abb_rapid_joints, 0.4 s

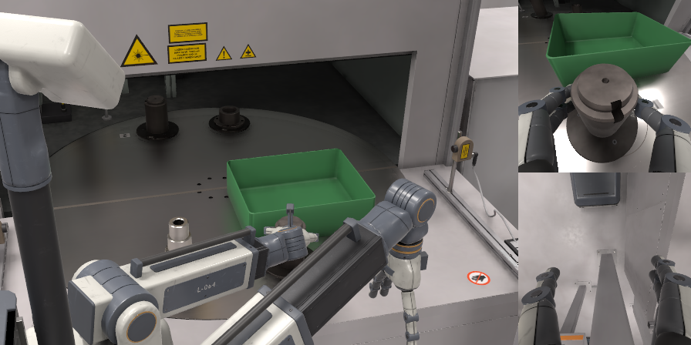R joints -26 110 162 0 -110 -64, 546 68 254, 0 0 -100, 0 100 0, 126, tips 0 -75 146, 12 74 147, -12 74 147. L joints 27 80 20 -58 -47 164, 501 569 100, 26 82 -51, 95 -30 0, 71, tips 0 44 145, 12 -44 146, -12 -45 147. Torso joints 691. Camera 55 -813 1113, 22 84 -50, 97 -25 1
T_ROB_R: MoveAbsJ [-25.6,110.0,162.0,-0.2,-110.0,-64.4], vmax, fine, tool0;
T_ROB_R: g_MoveTo 126.1;
T_ROB_R: Set_thumb [0.0,-74.9,145.6];
T_ROB_R: Set_index [11.5,73.6,146.7];
T_ROB_R: Set_middle [-11.5,73.6,146.7];
T_ROB_L: MoveAbsJ [26.9,80.1,19.5,-57.6,-47.0,164.2], vmax, fine, tool0;
T_ROB_L: g_MoveTo 70.9;
T_ROB_L: Set_thumb [0.0,43.7,145.4];
T_ROB_L: Set_index [11.5,-44.1,146.4];
T_ROB_L: Set_middle [-11.5,-44.5,146.6];
Set_torso [691.3];

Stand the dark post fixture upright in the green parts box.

T_ROB_R: MoveAbsJ [-25.6,109.9,160.4,-0.1,-109.9,-64.5], vmax, fine, tool0;
T_ROB_L: MoveAbsJ [26.5,81.5,14.7,-57.0,-47.9,163.2], vmax, fine, tool0;
T_ROB_L: g_MoveTo 55.9;
T_ROB_L: Set_thumb [0.0,12.1,138.5];
T_ROB_L: Set_index [11.5,-18.3,142.4];
T_ROB_L: Set_middle [-11.5,-18.8,142.6];
Set_torso [692.3];
